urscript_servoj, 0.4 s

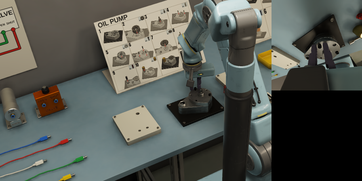R joints -5 22 -9 119 -7 46 3, 478 -22 74, 0 0 -100, -38 -92 0, 16. Torso joints 437. Camera -518 540 972, 75 -25 -61, -40 -91 -12
servoj([-0.0797, 0.3763, -0.1609, 2.0820, -0.1197, 0.8031, 0.0450])
rq_move(199)
set_torso([0.437])

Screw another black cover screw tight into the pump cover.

servoj([0.1101, 0.3606, 0.0715, 2.1048, -0.2489, 0.7879, -0.7442])
